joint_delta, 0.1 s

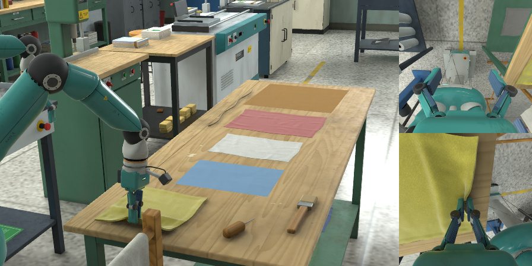R joints 43 20 106 -27 51 68, 316 -509 24, -16 0 -99, -99 5 16, 5. L joints -37 50 59 -16 83 40, 510 -75 193, 0 0 -100, 0 -100 0, 96. Torso joints 474. Camera -875 -1189 730, 87 36 -33, 37 -93 -3

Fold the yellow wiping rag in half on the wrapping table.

R458559401479641534501 L500501499500500500500
